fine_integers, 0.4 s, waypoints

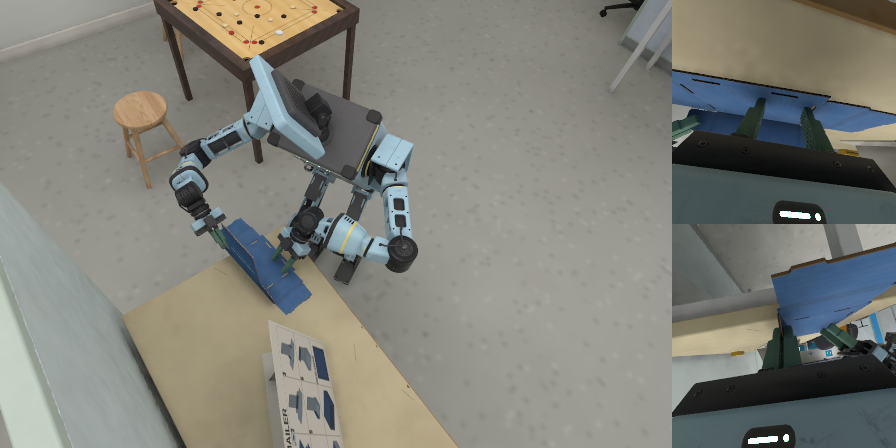R 574 -136 883, 25 75 -61, -95 31 0, 2. L 532 66 868, 59 -26 -77, 41 91 0, 50. Base. Camera 1119 544 2251, -50 -23 -83, -48 88 4
57372,-13608,88263,-13533,18741,6708,243,53227,6578,86832,5210,23965,-1855,4963,0,0,0

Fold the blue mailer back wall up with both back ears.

57101,-13529,88063,-13840,17919,5251,34,53221,6578,86432,5265,24051,-1838,4996,35,-26,5
